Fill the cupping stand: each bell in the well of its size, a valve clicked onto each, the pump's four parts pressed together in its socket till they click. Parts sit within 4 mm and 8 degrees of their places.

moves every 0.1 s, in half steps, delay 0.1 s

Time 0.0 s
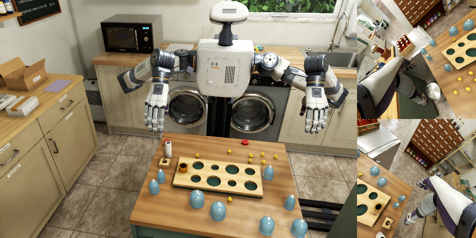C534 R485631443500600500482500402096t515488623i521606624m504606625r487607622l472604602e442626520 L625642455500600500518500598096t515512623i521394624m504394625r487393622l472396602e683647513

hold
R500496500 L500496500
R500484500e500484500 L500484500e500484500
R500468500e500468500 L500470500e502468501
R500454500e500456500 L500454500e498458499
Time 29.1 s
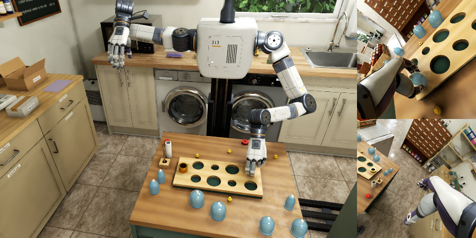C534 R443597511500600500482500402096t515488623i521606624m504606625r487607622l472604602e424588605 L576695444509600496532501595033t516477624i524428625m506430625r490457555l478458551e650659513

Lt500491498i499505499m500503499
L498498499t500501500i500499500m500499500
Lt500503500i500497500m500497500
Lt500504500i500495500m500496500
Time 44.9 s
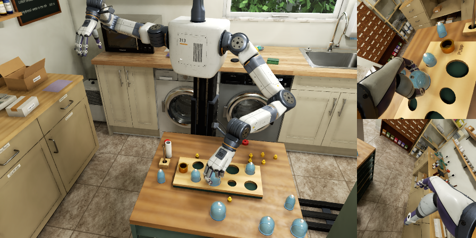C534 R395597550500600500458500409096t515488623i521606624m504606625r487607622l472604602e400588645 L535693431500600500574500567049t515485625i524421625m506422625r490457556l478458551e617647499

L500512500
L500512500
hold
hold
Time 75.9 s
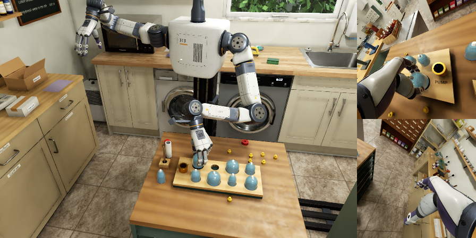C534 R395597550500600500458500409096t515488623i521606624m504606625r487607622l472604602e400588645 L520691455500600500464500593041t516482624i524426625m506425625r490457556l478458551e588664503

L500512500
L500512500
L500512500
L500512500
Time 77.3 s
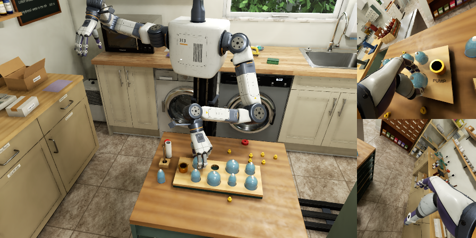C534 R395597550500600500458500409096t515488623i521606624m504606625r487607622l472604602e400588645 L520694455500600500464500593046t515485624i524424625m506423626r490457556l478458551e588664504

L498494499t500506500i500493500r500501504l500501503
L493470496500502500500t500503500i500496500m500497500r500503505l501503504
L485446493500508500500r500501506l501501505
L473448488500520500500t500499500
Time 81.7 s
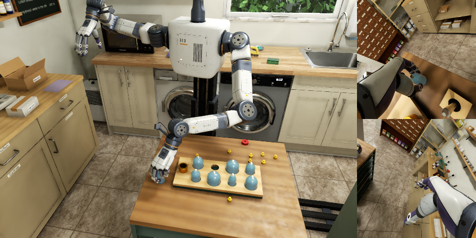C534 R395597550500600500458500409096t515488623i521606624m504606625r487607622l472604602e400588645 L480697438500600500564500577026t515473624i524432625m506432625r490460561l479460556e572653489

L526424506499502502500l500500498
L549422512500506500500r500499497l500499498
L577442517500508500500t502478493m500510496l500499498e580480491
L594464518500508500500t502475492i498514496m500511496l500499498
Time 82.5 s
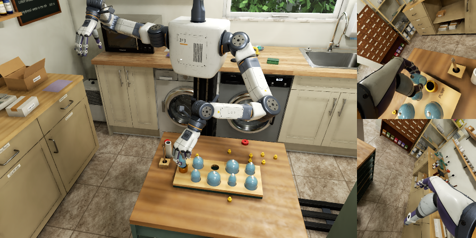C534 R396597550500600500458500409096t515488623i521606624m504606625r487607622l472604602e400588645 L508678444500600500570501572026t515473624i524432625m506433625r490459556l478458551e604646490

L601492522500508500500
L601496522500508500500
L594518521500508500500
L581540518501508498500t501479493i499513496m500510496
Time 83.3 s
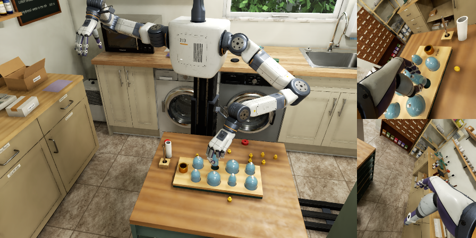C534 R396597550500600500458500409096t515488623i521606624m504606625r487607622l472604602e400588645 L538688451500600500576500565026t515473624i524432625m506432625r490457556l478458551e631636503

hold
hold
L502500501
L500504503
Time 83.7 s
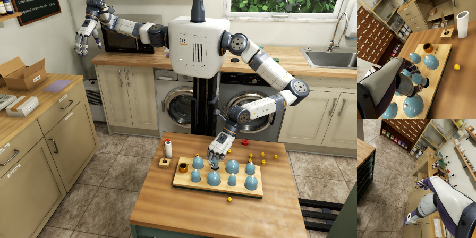C534 R395597550500600500458500409096t515488623i521606624m504606625r487607622l472604602e400588645 L538689451500600500576500565026t515473624i524432625m506432625r490457556l478458551e631636503

L502508504
L502510504
L503512503
L502512501
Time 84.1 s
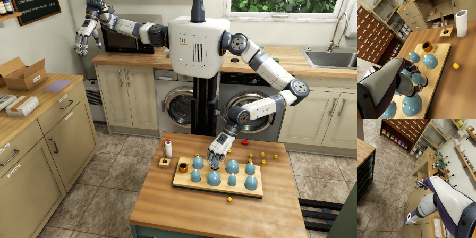C534 R395598550500600500458500409096t515488623i521606624m504606625r487607622l472604602e400588645 L539690451500600500576500565026t515473624i524432625m506432625r490457556l478458551e631636504

L500512500
L500512500
L500512500
L500512500
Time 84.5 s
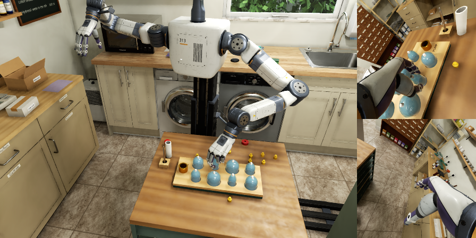C534 R395597550500600500458500409096t515488623i521606624m504606625r487607622l472604602e400588645 L539693451500600500576500565026t515473624i524432625m506432625r490457556l478458551e631637505

L500512500
hold
hold
Lt503476492i498513496m500510496
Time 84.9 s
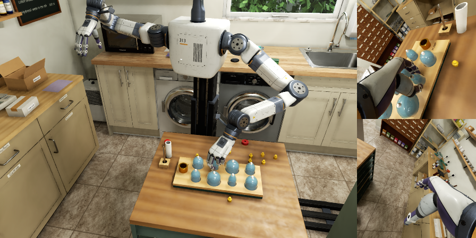C534 R395597550500600500458500409096t515488623i521606624m504606625r487607622l472604602e400588645 L539695451500600500576500565026t515473624i524432625m506433625r490457556l478458551e631638505

Lt502480494i498511497m500509497
Lt502482495i499510497m500508497
Lt501493498i500504499m500503499
L500500500t500501500i500499500m500499500
Lt500503500i500497500m500497500
Lt500504500i500495500m500495500
Lt500506500i500494500m500493500r500502503l500501501
L500496500i500496500m500496500r500502506l501502505
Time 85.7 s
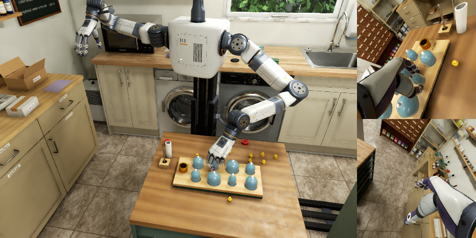C534 R395597550500600500458500409096t515488623i521606624m504606625r487607622l472604602e400588645 L539695451500600500576500565037t515478624i524426625m507427625r490458556l478458551e631638505

L500474500r500502506l500501504
L498450499r500500503l501502504
L498436499r500500502l501502503
L500436500r500500502l501501503
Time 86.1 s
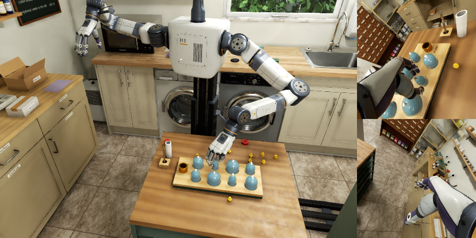C534 R395597550500600500458500409096t515488623i521606624m504606625r487607622l472604602e400588645 L539686451500600500576500565041t515481624i524425625m507425625r490459562l479461557e632635503

L500458500
L500484500r500500502
Lr500500502l500500501
Ll500500501
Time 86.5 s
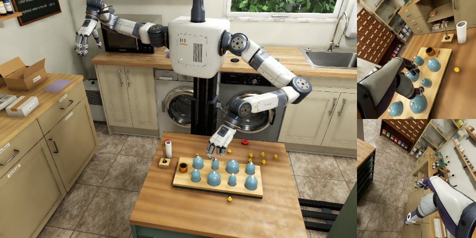C534 R395597550500600500458500409096t515488623i521606624m504606625r487607622l472604602e400588645 L539681451500600500576500565042t515481624i524425625m507425625r490460565l479461559e632633502

hold
hold
hold
L499502502
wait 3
L512488517500506500500t500496500i500505500m500505500
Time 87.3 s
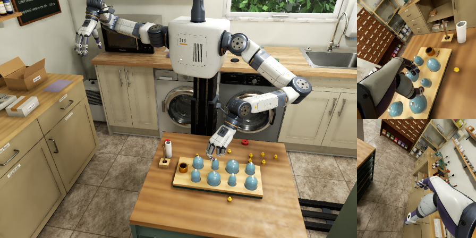C534 R395597550500600500458500409096t515488623i521606624m504606625r487607622l472604602e400588645 L539681452500600500576500565042t515481624i524425625m507425625r490460566l479461559e632633502

L526482537500510500500
L541498554500518500500t500496500i500505500m500505500
L549520566500524500500t500497500i500505500m500504500
L552534572500528500500t500497500m500503500
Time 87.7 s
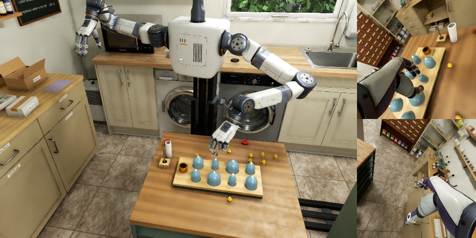C534 R395598550500600500458500409096t515488623i521606624m504606625r487607622l472604602e400588645 L545680460500600500582500558032t515477624i524430625m507430625r490460566l479461559e642622508

L551540571500528500500t500497500
L549542566500528500500i499501500m500501500
L547544565500526500500t501489498i499506499m500506499r500500498l500499499
L538542555502520501500t500497500i499502500m500502500r499500500l500499500
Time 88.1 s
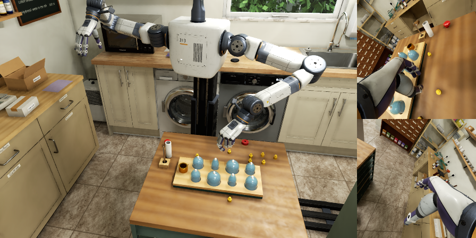C534 R395597550500600500458500409096t515488623i521606624m504606625r487607622l472604602e400588645 L555688474500600499592500540026t515474624i524434625m506433625r490460566l479461559e649607512

L526538537503514500500t501490498i499505499m500505499r500500498l500500499
L516526518501508498500t500504501i500496501m500497501r500500501l500500501
hold
Lr500500502
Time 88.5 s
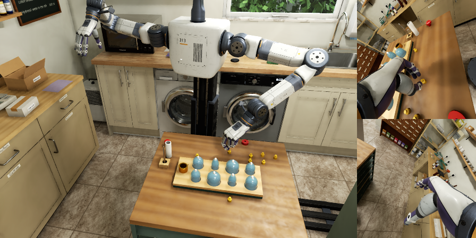C534 R395597550500600500458500409096t515488623i521606624m504606625r487607622l472604602e400588645 L560695481500600499595500532018t516469623i523436625m507436625r490460565l479461559e649604513

hold
hold
hold
L497514500
L497528500
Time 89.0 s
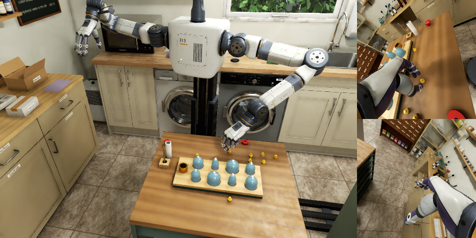C534 R395597550500600500458500409096t515488623i521606624m504606625r487607622l472604602e400588645 L560695481500600500595500532024t515473624i523433626m507434625r490460566l479461560e649605513

L497534500
L498526499502500501500
L500516500
hold
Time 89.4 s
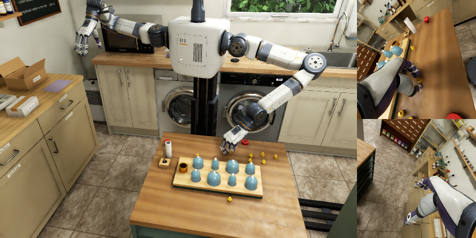C534 R395597550500600500458500409096t515488623i521606624m504606625r487607622l472604602e400588645 L560701481500600500595500532024t515473624i523433626m507434625r490460566l479461560e648611513

hold
hold
L503502500t500495500i500506500m500505500
hold
Li500507500m500506500
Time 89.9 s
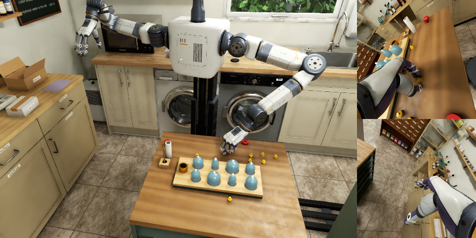C534 R395597550500600500458500409096t515488623i521606624m504606625r487607622l472604602e400588645 L560701481500600500595500532019t515470624i523436626m507436626r490460566l479461560e648611513

Lt500496500i500507500m500506500
Lt500496500i500507500m500506500
Lt500501500m500506499
Lt500497499i500504499m500502499
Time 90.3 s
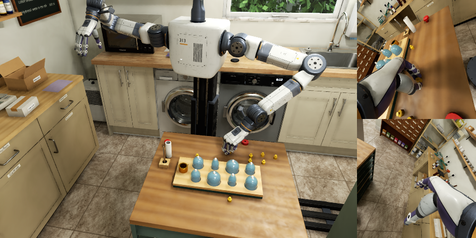C534 R395597550500600500458500409096t515488623i521606624m504606625r487607622l472604602e400588645 L560701481500600500595500532010t515468625i524443627m507442626r490460566l479461560e648610513

L498498499t501489497i499505498m499503498r500500498l500500498
L489480491t502481494i499507497m499505497r500500497
L474458481500498500500t502481493i498508496m499507496l501500497
L451450468500496500500t502482494i498510496m500508496r500500497
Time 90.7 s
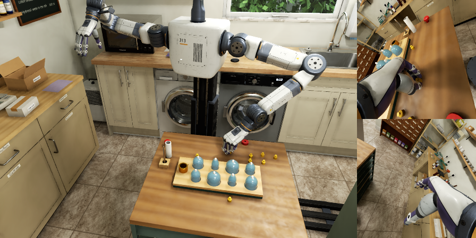C534 R396597550500600500458500409096t515488623i521606624m504606625r487607622l472604602e400588645 L559699480500600500595500532007t515466624i524444626m506443625r490460564l478461558e648611513

L432450457500492500500r500500497l501499498
L423454449500492500500t501484495r500500497l501500498e462572471
L422456446498492499500r500500497l500500498
L422456446498492499500
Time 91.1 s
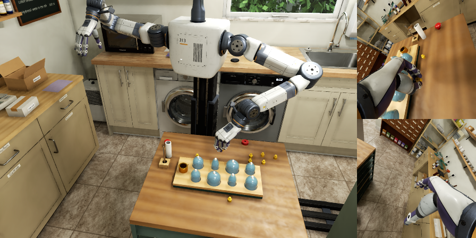C534 R395597550500600500458500409096t515488623i521606624m504606625r487607622l472604602e400588645 L545689471500600500593500537007t515466624i525444626m506443625r490460561l479460555e641624507

L421456448500492500500r500499497l500500498
L421458448500492500500
L423464452500494500500t502483494l500499498
L435484459499494502500r499499498
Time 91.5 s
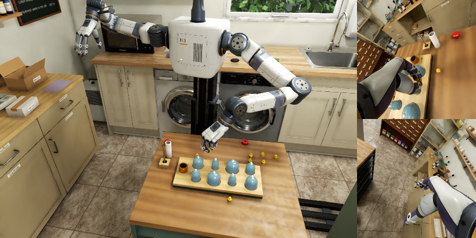C534 R395597550500600500458500409096t515488623i521606624m504606625r487607622l472604602e400588645 L529680460500600501591500542007t515466624i525444626m506443625r491459558l479460553e625637498

L453506469
L476512482
Lm499508497r500498499l500499499
hold
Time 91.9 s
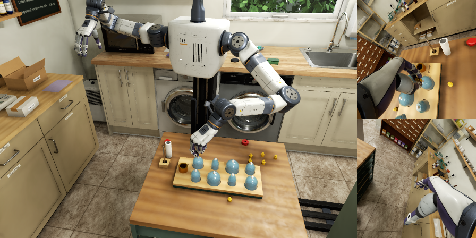C534 R395598549500600500458500409096t515488623i521606624m504606625r487607622l472604602e400588645 L520680454500600500590500544007t516466624i525444626m506443625r490458556l478459552e618640495

hold
hold
L499504502
L499510502
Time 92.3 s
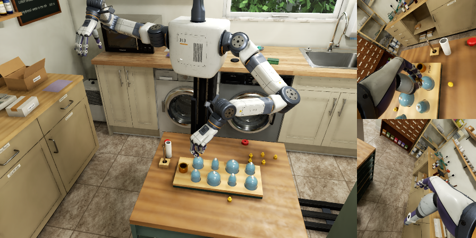C534 R395597550500600500458500409096t515488623i521606624m504606625r487607622l472604602e400588645 L520680455500600500590500544007t516465624i525444626m506444625r490457556l478458551e618640495

L499514502
L500512500
L500512500
L500512500
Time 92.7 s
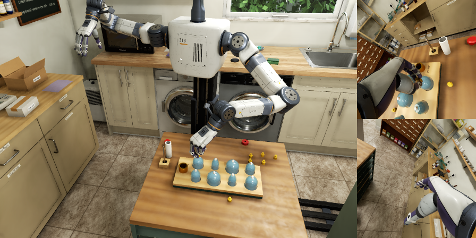C534 R395597550500600500458500409096t515488623i521606624m504606625r487607622l472604602e400588645 L520682455500600500590500544006t516465624i525444626m506444625r490457556l478458551e618641496

L500512500
L500512500
L500512500i497511496
L500514500
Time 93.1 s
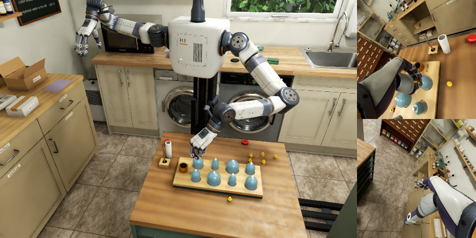C534 R395597550500600500458500409096t515488623i521606624m504606625r487607622l472604602e400588645 L520685455499600500590501544006t516465624i525444626m506444625r490457556l478458551e618642496

hold
L500500500
hold
hold
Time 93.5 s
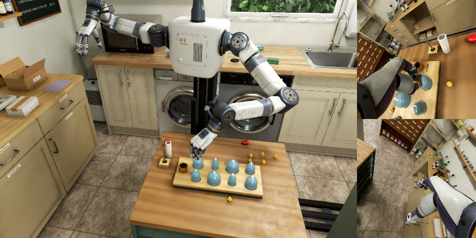C534 R395597550500600500458500409096t515488623i521606624m504606625r487607622l472604602e400588645 L520685455499600500590501544006t515466624i524445626m506444625r490457556l478458551e618642496

hold
hold
hold
L501500498t501490497i498506498m500504498
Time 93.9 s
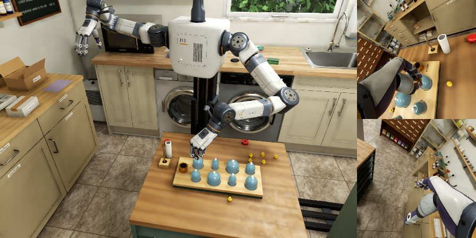C534 R395597550500600500458500409096t515488623i521606624m504606625r487607622l472604602e400588645 L520685455500600500590501544006t516466624i524445626m506444625r490457556l478458551e618642496

Lt500499500i500501500m500501500
Lt500502500i500498500m500498500
L500500500t500504500i500496500m500496500
Lt500509500i500491499m500489500r500501502l500501501
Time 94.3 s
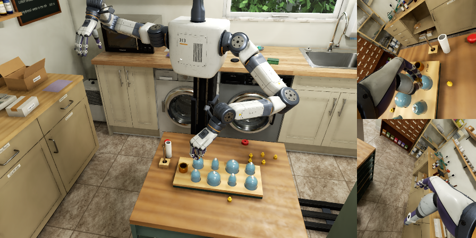C534 R395597550500600500458500409096t515488623i521606624m504606625r487607622l472604602e400588645 L520685455500600500590500544012t515468624i524442626m506442625r490457556l478458551e618642496

L499494502i499488499m500489500r500502504l500502504
L501470506t500503500i500492500m500493500r500504505l501503504
L501446511500504500500i500497500m501499500r500502506l501501505
L501456521498516499500r500500504
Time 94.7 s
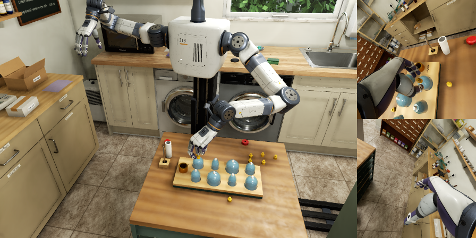C534 R395597550500600500458500409096t515488623i521606624m504606625r487607622l472604602e400588645 L520679456500600500590500543028t515474624i524432625m506432625r490460561l479461555e619640495

L500484528500528500500r500499503l500500503
L502506533501534498500r500500502
L501516530501536498500r500500502l500500502
L500522528500536500500r500500502
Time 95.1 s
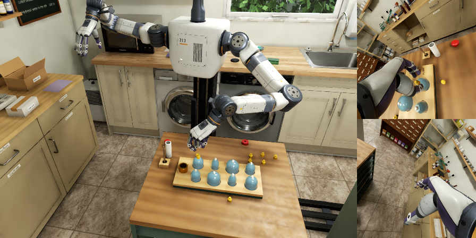C534 R395597550500600500458500409096t515488623i521606624m504606625r487607622l472604602e400588645 L520678462501600500598500522027t515474624i524432625m507433625r490460565l478461559e620638495

L500524528502536501500
L501524527502536501500
L502526525500536500500
L501528524500536500500
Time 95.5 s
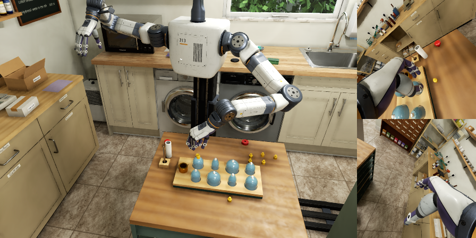C534 R395597550500600500458500409096t515488623i521606624m504606625r487607622l472604602e400588645 L521683468500600500600500496027t515474624i524432625m507433625r490460566l478461559e620639495

L501528524500536500500
L501528521500536500500
L500530518501534498500
L500534516501530498500
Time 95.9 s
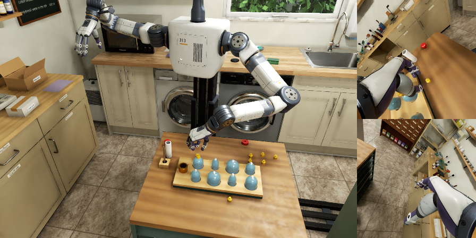C534 R395597550500600500458500409096t515488623i521606624m504606625r487607622l472604602e400588645 L521690472500600500595500470027t515474624i524432625m507433625r490460566l478461559e617641494

L500534510500524500500
L501524506500514500500
L502510501500506500500
hold
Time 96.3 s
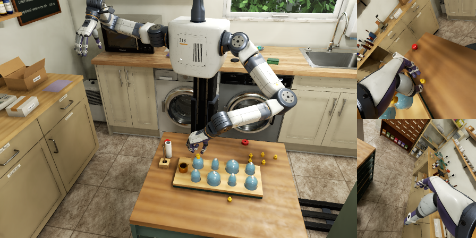C534 R395597550500600500458500409096t515488623i521606624m504606625r487607622l472604602e400588645 L521694474500600500591500459027t515474624i524432625m507433625r490460566l478461559e615643494

hold
L498514499
L497530497
L498536499
